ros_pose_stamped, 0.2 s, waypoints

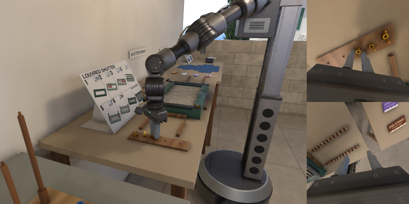R 371 -472 240, 0 0 -100, -29 -96 0, 54. L 421 710 32, 0 0 -100, 78 -62 0, 22. Base. Camera 188 1357 446, 32 -87 -37, -94 -34 0
right_pose: {position: {x: 0.3714, y: -0.4720, z: 0.2397}, orientation: {x: -0.989, y: 0.147, z: -0.002, w: 0.002}}
right_gripper: {position: 0.0541}
left_pose: {position: {x: 0.4207, y: 0.7101, z: 0.0325}, orientation: {x: 0.901, y: 0.433, z: 0.001, w: 0.002}}
left_gripper: {position: 0.0219}
base: {forward: 0.0000, left: 0.0000, turn_left: 0.000}

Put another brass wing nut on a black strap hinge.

right_pose: {position: {x: 0.3714, y: -0.4721, z: 0.2397}, orientation: {x: -0.989, y: 0.147, z: -0.002, w: 0.002}}
left_pose: {position: {x: 0.4212, y: 0.7092, z: 0.0293}, orientation: {x: 0.901, y: 0.433, z: 0.001, w: 0.001}}
base: {forward: -0.0001, left: 0.0000, turn_left: 0.000}
